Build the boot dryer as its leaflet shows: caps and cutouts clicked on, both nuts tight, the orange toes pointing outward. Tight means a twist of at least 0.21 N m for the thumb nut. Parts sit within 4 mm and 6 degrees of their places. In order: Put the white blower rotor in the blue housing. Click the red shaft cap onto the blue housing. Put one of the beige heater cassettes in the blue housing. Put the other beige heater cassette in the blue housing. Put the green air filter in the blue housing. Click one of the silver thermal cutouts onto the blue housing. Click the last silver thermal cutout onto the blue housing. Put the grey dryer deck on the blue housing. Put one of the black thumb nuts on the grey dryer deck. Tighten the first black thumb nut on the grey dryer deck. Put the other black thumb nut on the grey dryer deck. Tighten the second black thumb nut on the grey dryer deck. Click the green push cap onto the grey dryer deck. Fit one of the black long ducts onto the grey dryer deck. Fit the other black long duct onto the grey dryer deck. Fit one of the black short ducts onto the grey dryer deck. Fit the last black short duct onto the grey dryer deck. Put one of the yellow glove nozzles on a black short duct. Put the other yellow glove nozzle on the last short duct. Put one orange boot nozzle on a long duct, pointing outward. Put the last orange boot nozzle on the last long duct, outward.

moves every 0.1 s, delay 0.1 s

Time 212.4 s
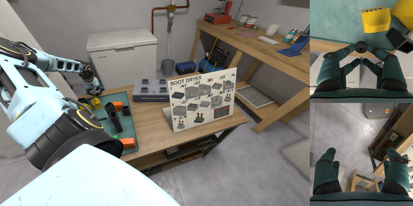C549 R604570244498600500425498567112t519434631i519566631m481566631r481434631e594506169 L402627389487596523411499454022t519519631i519480631m481492628r481510628e409534312 E542548

Li500511497
Lt500493498i500512496m500502499r500498499
Li500513496
hold
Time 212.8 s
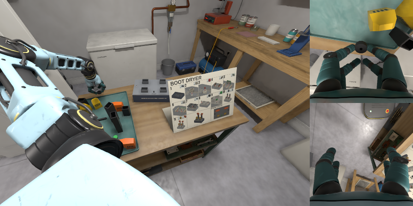C549 R604570244498600500425498567112t519434631i519566631m481566631r481434631e594506169 L405625390487596523411499454022t519518631i519480631m481492628r481510628e409533311 E542548

B501500500
Lm500501500r500499500 B508496500
B521491500
B535484500
B544480500
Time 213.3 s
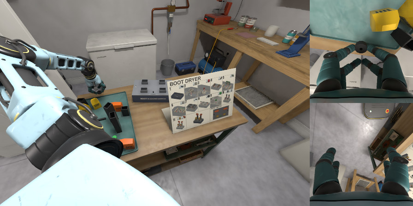C548 R605569244498600500425499567112t519434631i519566631m481566631r481434631e597507170 L406625391488597523411500454022t519518631i519480631m481493627r481509628e411533312 E542548

B548478500
Li500511496m500499500r500501500 B547480500
Lt500494499i500511497 B539483500
Li500510497m500498501r500502501 B525489500
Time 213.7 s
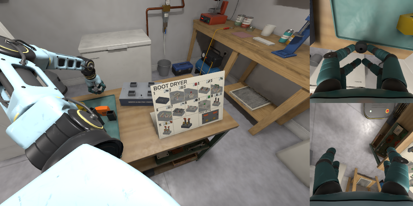C549 R604571244497600500425498567112t519434631i519566631m481566631r481434631e593506168 L404625390487596523411499454022t519518631i519480631m481493627r481509628e408533311 E542548

B510495500
Lt500494498
Lt500495498i500509497m500498500r500502500
L500500500i500507498m500497501r500503501
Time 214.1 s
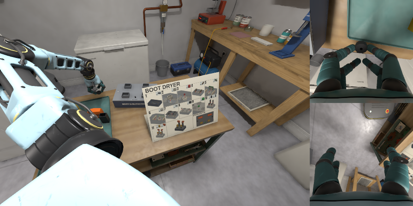C549 R603570244497600500425498566112t519434631i519566631m481566631r481434631e593506167 L404625390487596523411499454022t519519631i519480631m481491628r481511628e408533311 E542548

Lt500496499i500506498m500497501r500503501
Lt500494498i500509497m500500501r500500501
Lt500493498i500512497m500503499r500497499
L499498498501500500500i500512496m500504498r500496498
